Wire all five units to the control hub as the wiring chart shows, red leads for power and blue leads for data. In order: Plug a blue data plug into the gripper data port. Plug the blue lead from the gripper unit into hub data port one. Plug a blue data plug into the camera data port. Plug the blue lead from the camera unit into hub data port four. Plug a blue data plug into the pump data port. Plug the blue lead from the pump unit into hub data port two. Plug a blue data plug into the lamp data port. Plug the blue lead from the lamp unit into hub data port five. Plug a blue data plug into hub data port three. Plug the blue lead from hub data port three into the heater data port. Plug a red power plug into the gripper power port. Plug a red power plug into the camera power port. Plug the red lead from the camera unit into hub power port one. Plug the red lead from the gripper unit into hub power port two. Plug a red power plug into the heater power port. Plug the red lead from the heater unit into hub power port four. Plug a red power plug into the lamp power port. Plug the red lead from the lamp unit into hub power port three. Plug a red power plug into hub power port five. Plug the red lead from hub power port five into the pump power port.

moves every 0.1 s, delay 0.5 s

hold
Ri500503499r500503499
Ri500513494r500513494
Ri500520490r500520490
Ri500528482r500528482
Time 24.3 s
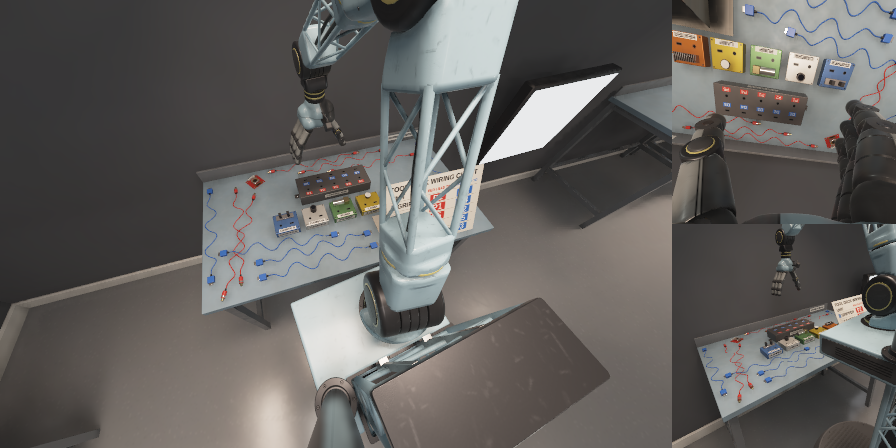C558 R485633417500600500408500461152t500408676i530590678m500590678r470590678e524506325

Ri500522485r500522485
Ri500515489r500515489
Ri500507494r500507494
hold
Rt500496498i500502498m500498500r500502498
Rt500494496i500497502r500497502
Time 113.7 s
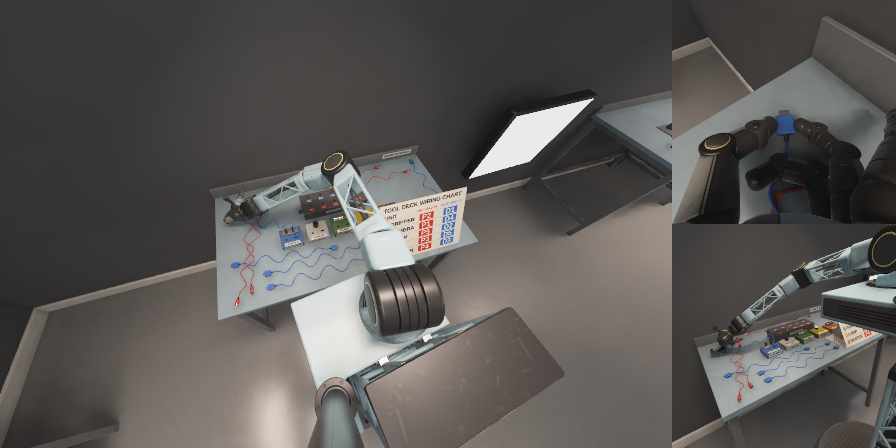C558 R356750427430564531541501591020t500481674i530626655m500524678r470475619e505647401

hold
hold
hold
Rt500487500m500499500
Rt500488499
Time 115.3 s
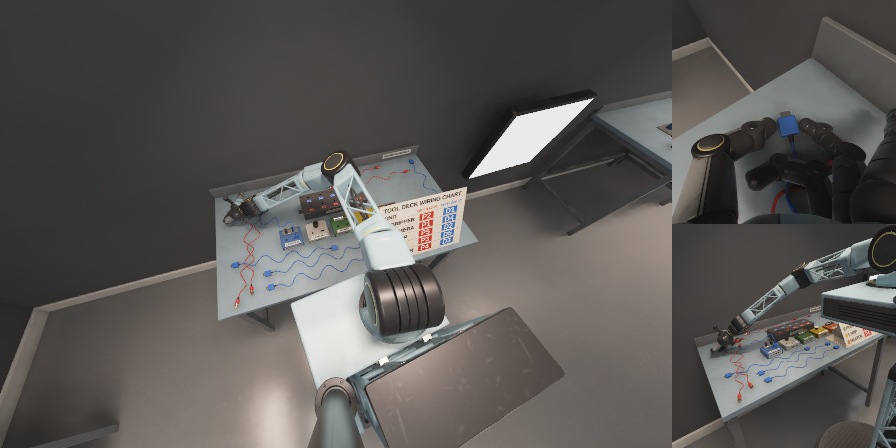C558 R356750427430564531541501591028t500479670i530626655m500531679r470475619e505647401

Rm500501499
Rm500500501
Rm500499501
hold
hold
hold
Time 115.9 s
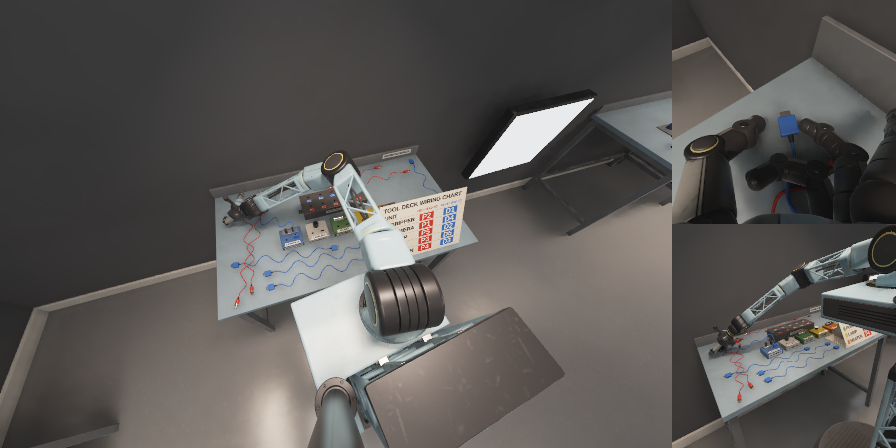C558 R357750427430564531541501591046t500462675i530626655m500531677r470475619e505647401

R500499501500499500500
R501498502500497500500
R502497502500494500500
R502497502500492500500
R502497503500491500500
R502496503500491500500
R502496503500491499500
R501496503500492499500
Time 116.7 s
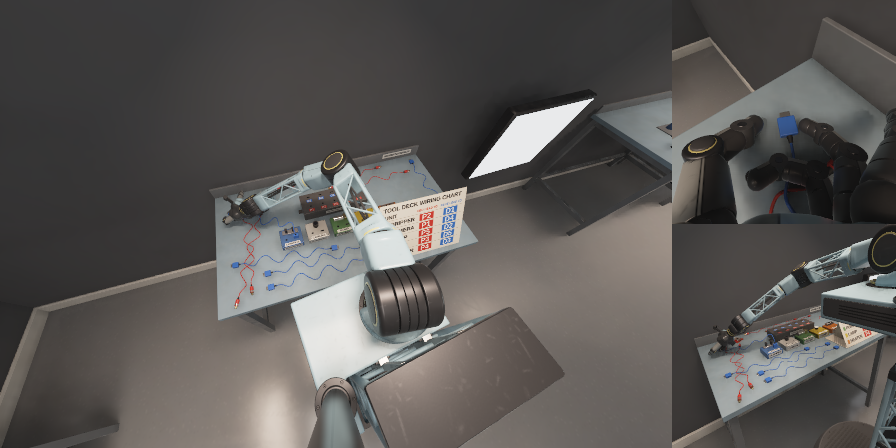C558 R356750428429564530540501592048t500460676i530626655m500531678r470475619e505645401

R501497502500493500500
R502498502500495500500
hold
hold
hold
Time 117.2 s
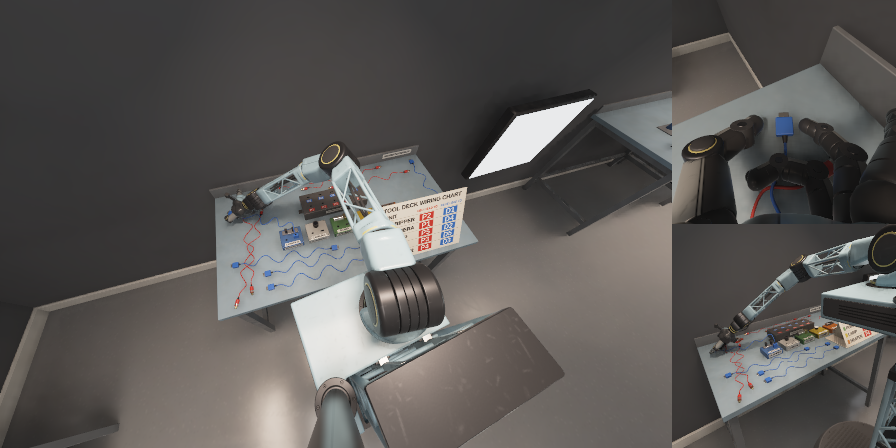C558 R357748429426564519525501597048t500460676i530626655m500531678r470475619e502637402

hold
Rt500511500
Rt500514500
Rt500512500
hold
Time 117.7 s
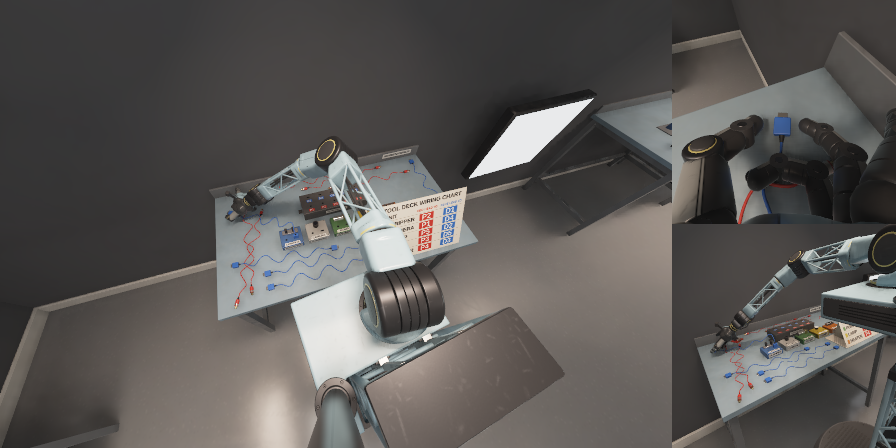C558 R358747430424564513518501598048t500460676i530626655m500531678r470475619e500632402

hold
hold
hold
hold
hold
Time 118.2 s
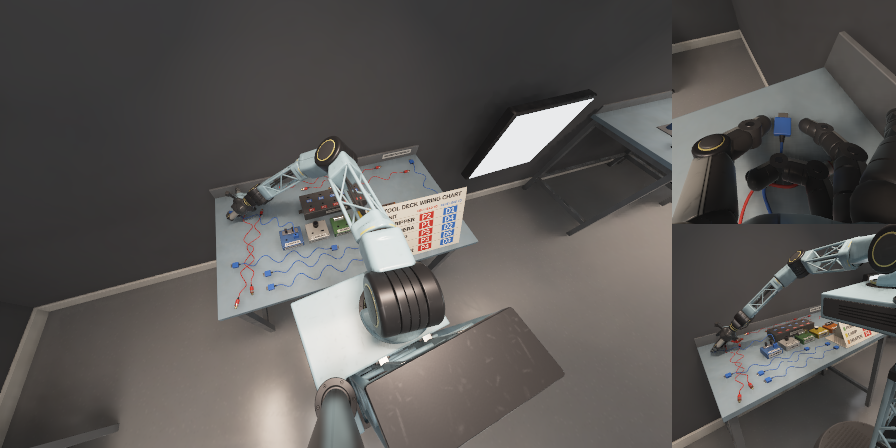C558 R358747430424564513518501598037t500470676i530626655m500531678r470475619e500632402

hold
R499502500499500500500
R499503500498500500500
R499504500
R501503501499500501500
R501503500
hold
R500500500
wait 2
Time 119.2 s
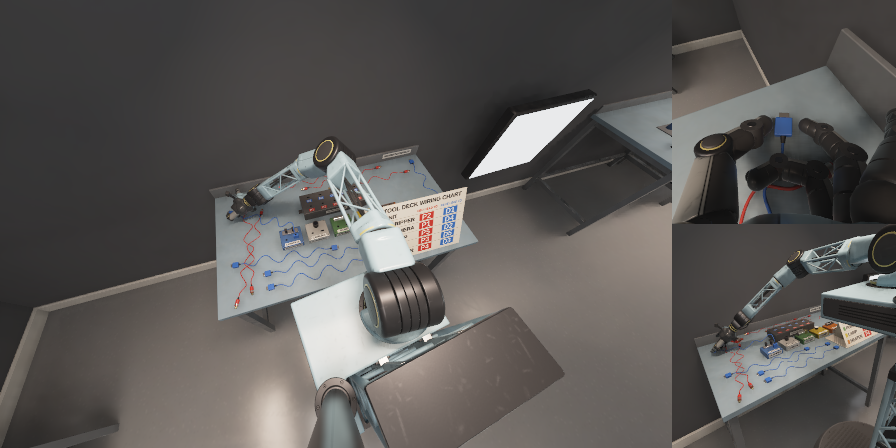C558 R358748429424564512518502598035t500473676i530626655m500531678r470475619e499632401

hold
R500501500
R500502500
R500500500r500500501
hold
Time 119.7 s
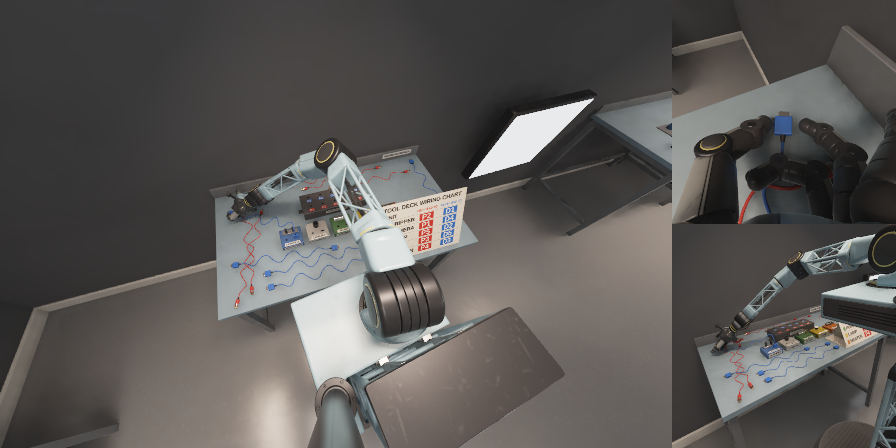C558 R358749430424564512518503598035t500473676i530626655m500531678r470475619e500634402

hold
hold
Rr500501499
hold
Rr500501499
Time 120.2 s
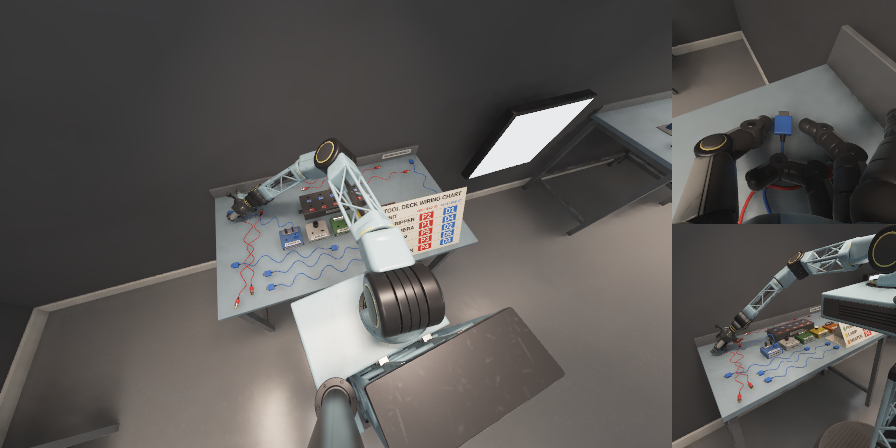C558 R358749429424564512518503598035t500473676i530626655m500531678r470475619e499634402

hold
hold
R500501500r500499501
Rr500499502
Rr500499503
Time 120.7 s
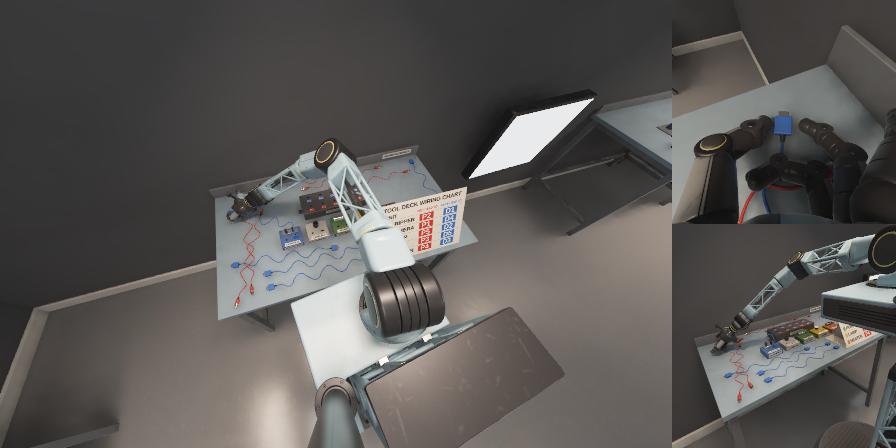C558 R358749430424564512518503598035t500473676i530626655m500531678r470475618e500634402

Rr500499502
R500500500499500500500r500500501
Rr500501499
Rr500502497
Rm500493501r500502496
Rm500485495r500502497
Rm500485495
Rm500485495r500500501
Rm500486494r500498504
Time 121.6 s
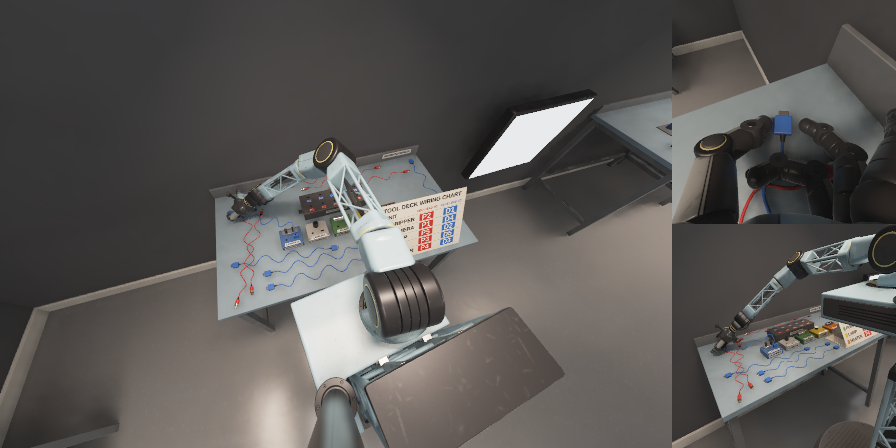C558 R358749429424564511518503598035t500473676i530626655m500531678r470474621e499633401

Rt500501500m500486493
Rt500502500m500486493r500499502
Rt500505500m500487493r500500499
Rt500507499m500487493
Rt500510498m500487493
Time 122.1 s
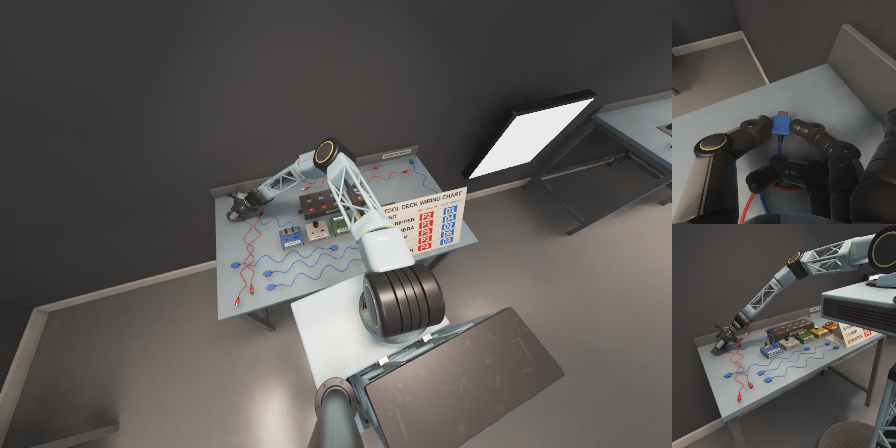C558 R358749429424564511518504598020t500473676i530626655m500516674r470476616e499633401

Rt500513496
hold
hold
Rt500489500m500507499
Rt500483500
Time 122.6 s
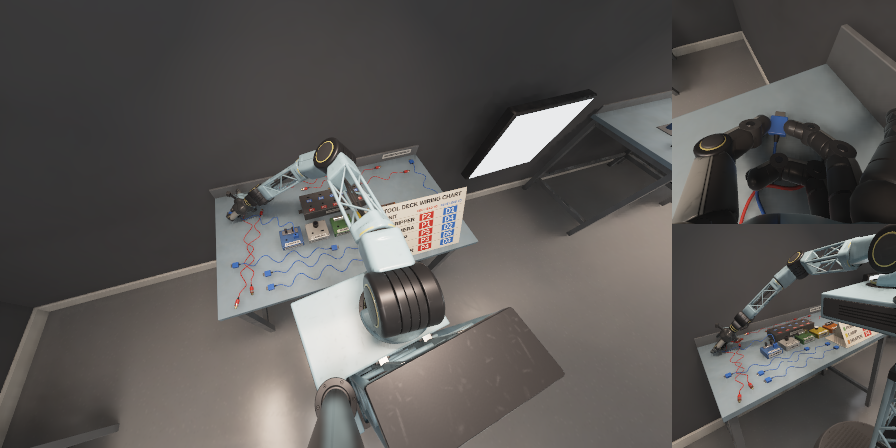C558 R358749430424564511518504598016t500470677i530626655m500509671r470475619e499633401

Rt500482500m500507499
Rt500491500m500511502
Rt500503500m500514504
Rt500509500m500511504
Rt500509499m500506503
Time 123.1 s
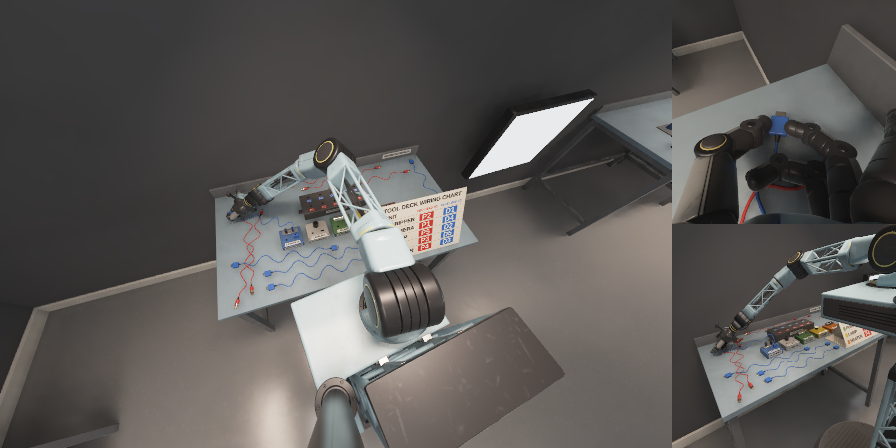C558 R358749429424564511518504598016t500472676i530626655m500510671r470475619e499633401

Rt500507500m500502503
hold
Rt500503500m500501503
Rm500501502
hold
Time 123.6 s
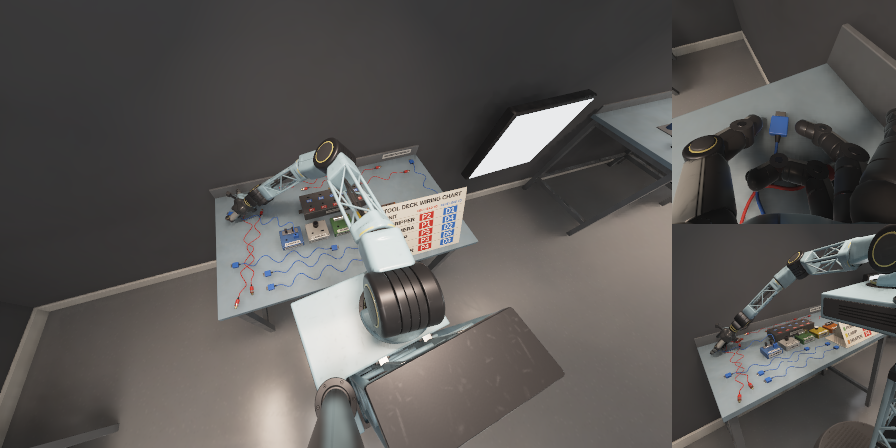C558 R358749429424564511518504598043t500458677i530626655m500525673r470475619e499634401

hold
R500496500500501499500
R500492500500501497500
R500487499500502496500
R499485499500502495500
R499483499500502494500
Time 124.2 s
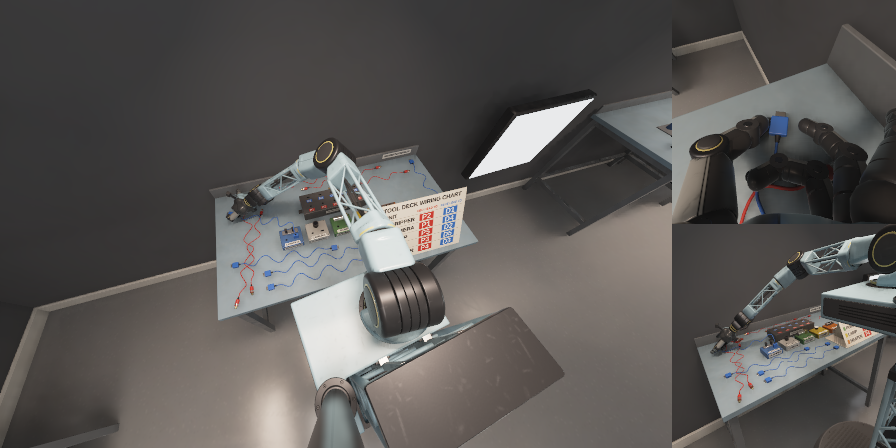C558 R358749429424564511518504598040t500467676i530626655m500530678r470475619e499634401

R499481500500503493500
R499481500499503493500
R500483500499502493500
R500486500500502494500
R500489500500502496500
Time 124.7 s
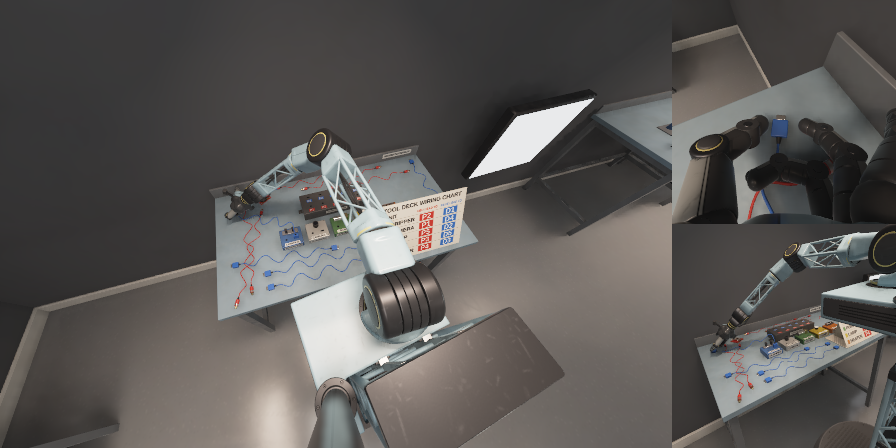C558 R357744429428568513521503598040t500467676i530626655m500530678r470475619e494624400

R500494500500501497500
hold
hold
hold
Rt500503500i500498502m500499500r500512528
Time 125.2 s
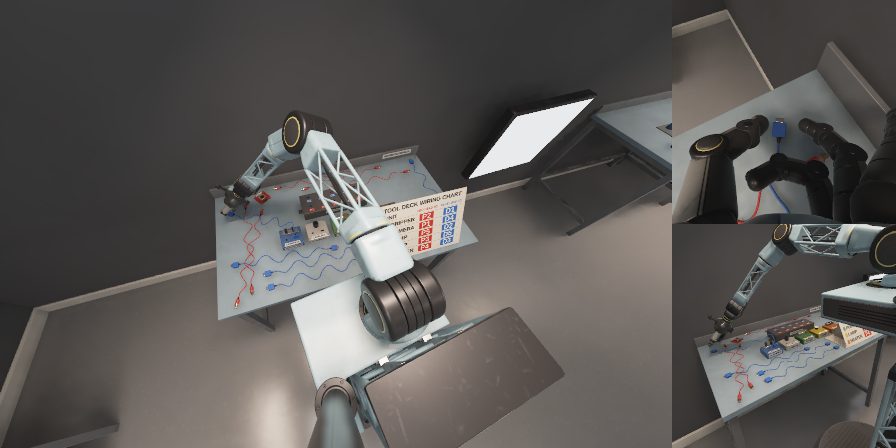C558 R358736430436575515525501597040t500467676i530626655m500530678r470475619e479602392

R500500499500501500500t500503499m500497499r500572563
R500500499500502500500t500510497i500497503m500486496r500645537
R500499500500502500500t500502500i500500501m500498500r500638507
R500499500500502500500t500506499i500497503m500493499r500587478
Rt500497501i500501500m500505502r500522486
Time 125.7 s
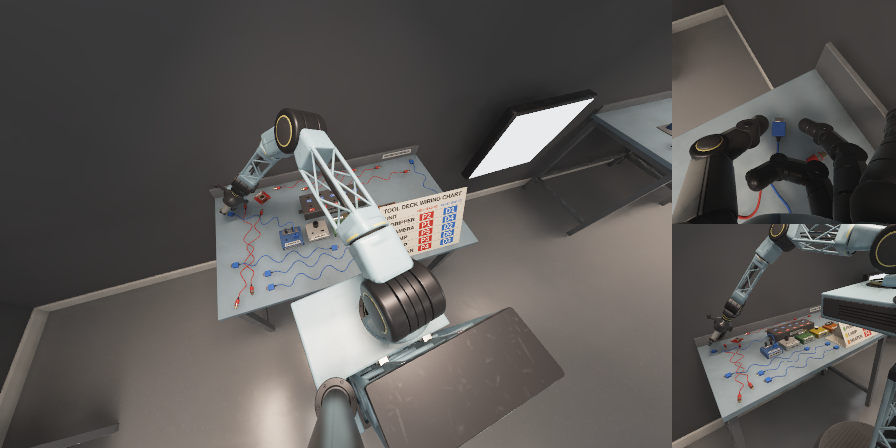C558 R357735430438577516526501597040t500467676i530626655m500530678r470475619e475598389

Rr500505495
Rr500505495
hold
hold
hold
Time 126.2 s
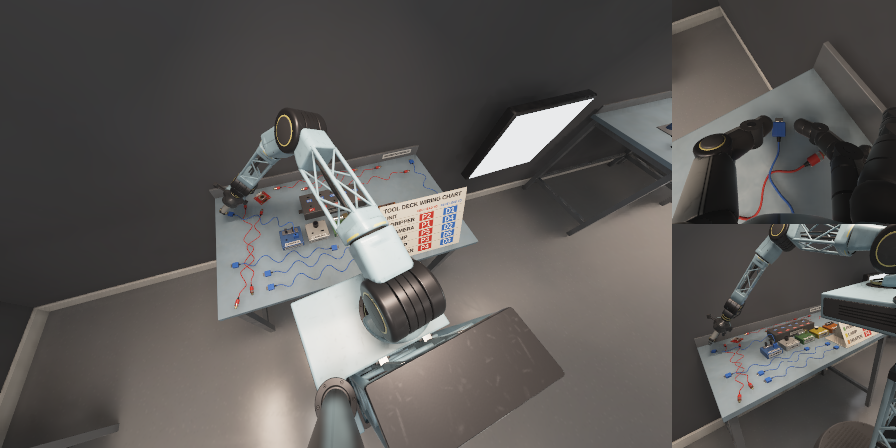C558 R357735429438577518529501596026t500474675i530624658m500523677r470619662e475598389

hold
R500499500
hold
hold
hold
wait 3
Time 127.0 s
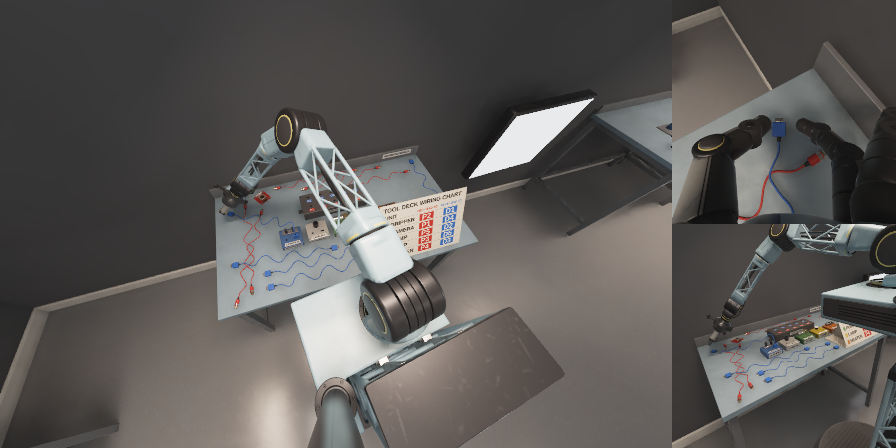C558 R357734429438577518529501596033t500471676i530623658m500527678r470624657e475598389

R500503500
R500507499
R501512498
R501515498501500501500
R501516498
R501517498501500501500
R499516496
R500516496
R500512499501500501500
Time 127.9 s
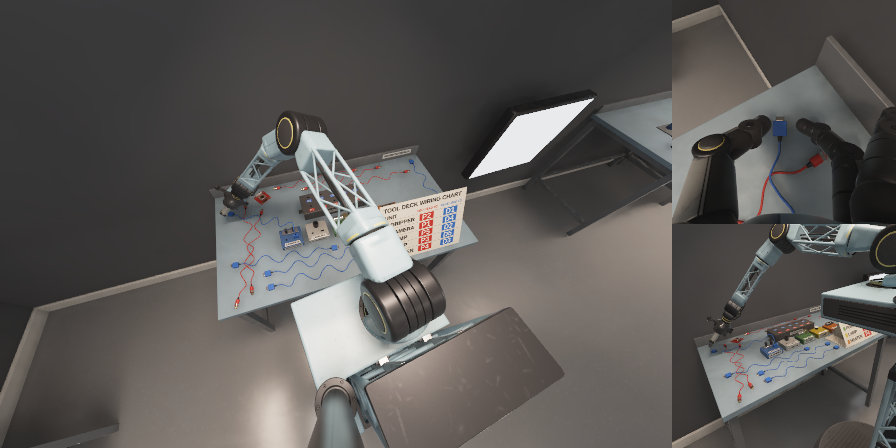C558 R358738429438577518529500596033t500471676i530623658m500527678r470624657e475600390

R501509499
R501505500
hold
hold
hold
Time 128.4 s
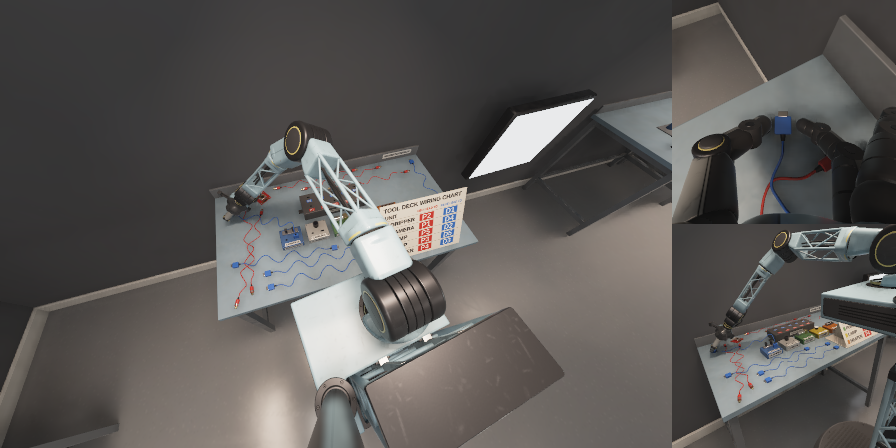C558 R357747428438576519528499596033t500471676i530623658m500527678r470624657e479611393

hold
R500500500
R500501500
R500502500
R500502500
R500501500
R500501500
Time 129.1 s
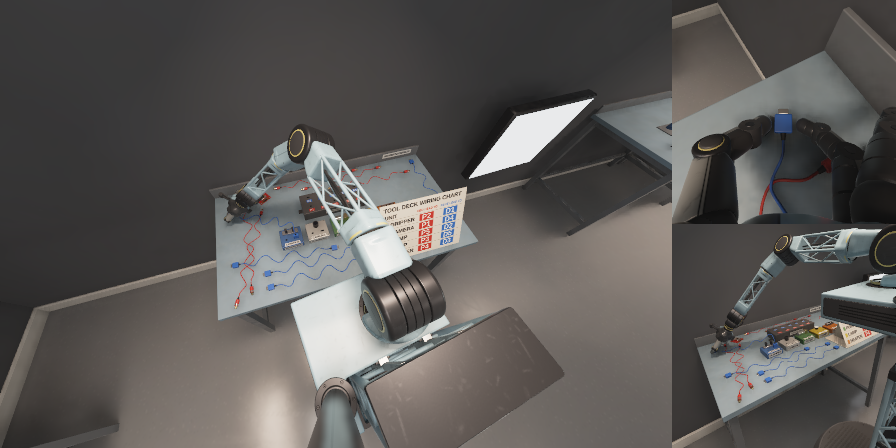C558 R357749427437575519528499596033t500471676i530623658m500527678r470624657e481615395

R500502500
hold
R500500500
hold
hold
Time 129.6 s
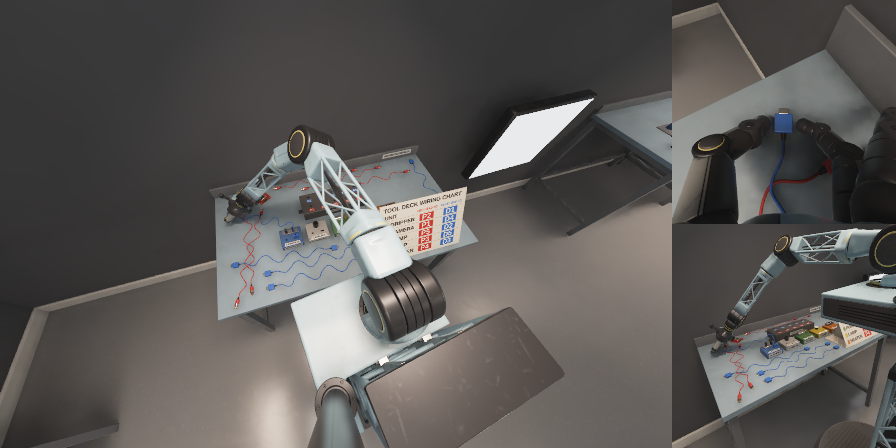C558 R357749427437575519528499596033t500471676i530623658m500527678r470624657e481615395

hold
Rt500499501
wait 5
Rt500503500m500498500
Rt500505500m500496501
Rt500506500
Rt500506500m500495500
Rt500506500m500494500
Rt500506500m500494500
Rt500506498i500500499m500491497r500499502
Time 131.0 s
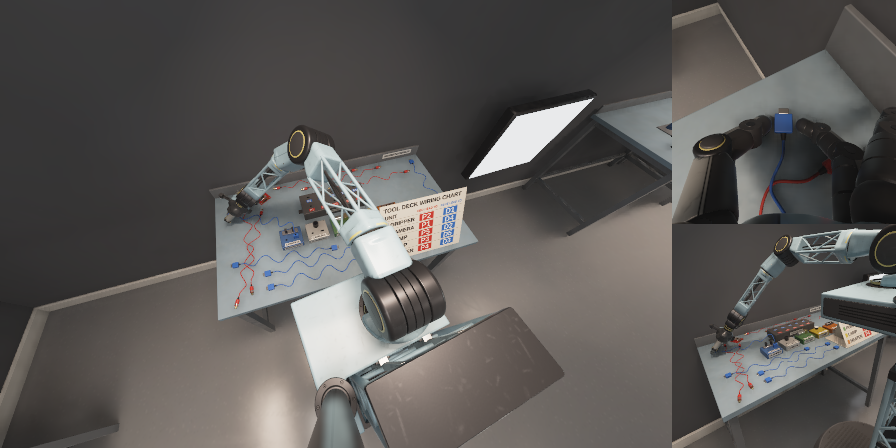C558 R357749427437575519528499596032t500471676i530623658m500526678r470624657e480616395

Rt500511495i500497503m500482492r500495504
Rt500517492i500493506m500473487r500493506
Ri500492506r500492506
R501500500t500518493i500491507m500474489r500492506
R501497499t500524490i500493505m500465483r500492506
R501490499t500526488i500493505m500462480r500492506
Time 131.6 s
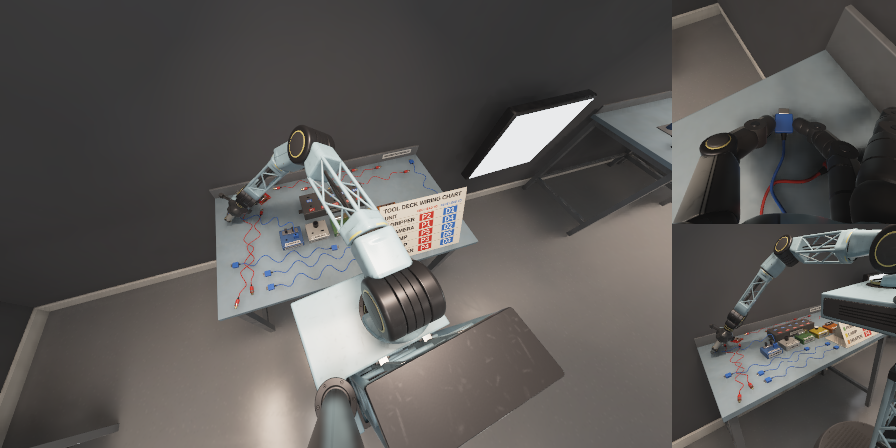C558 R357749427437575519528499596022t500477677i530623659m500522679r470625657e480615395

R502482499499499500500i500496503r500492505
R505474499t500522491i500496503m500468485r500492505
R508474499500497498500t500516494m500475490r500492505
R513479501501493495500t500513495m500480492r500492505
R517484501502489492500t500516494m500475490r500492505
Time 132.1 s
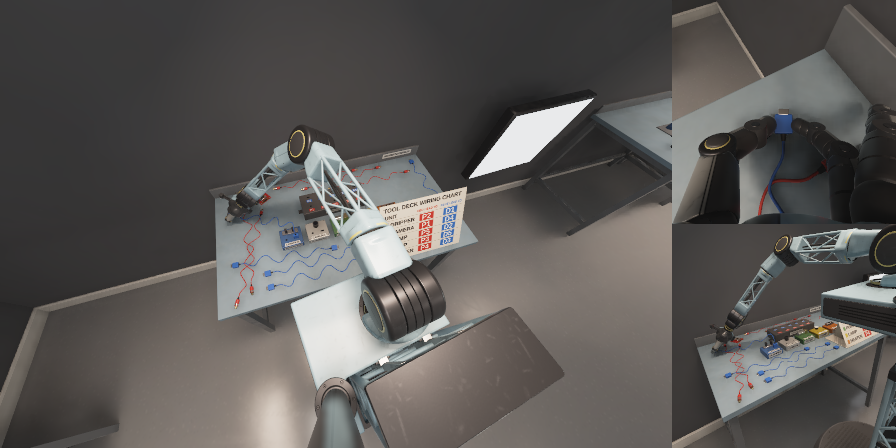C558 R358749428437575520528499596019t500478676i530613667m500520678r470618662e481615395

R519487501502488491500t500518493i500501499m500471487r500491504
R521487502502487490500t500521491m500468484r500491504
R521488502502487490500t500523490m500464482r500494503
R520488502502487490500t500526488i500498501m500461479
R520489501502487489500i500496502
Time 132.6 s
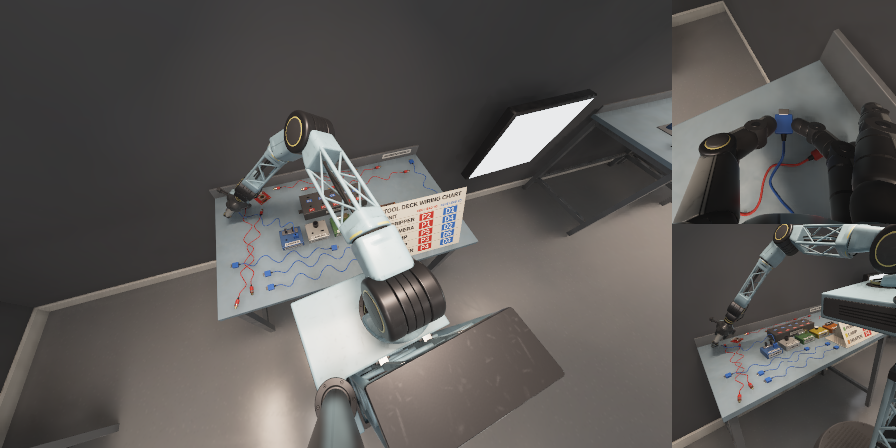C558 R361738427438577517523497597019t500478675i530607671m500520678r470605671e479600392

R520489502502487489500m500462480
R520489501502487490500i500496502
R521489501502487490500i500496502
R521489502502487490500
R520489501502487490500i500496502
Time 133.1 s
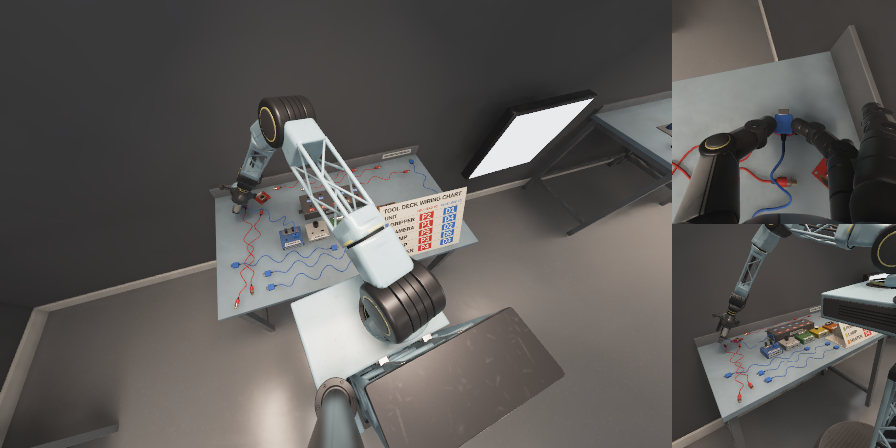C558 R372732428449586507499491600018t500478675i530607671m500520678r470594676e468583381

R520489501502487490500
R520488501502487490500e487489487
R520489501503487490500i500498501
R519489501503487490500
R521491501502487490500
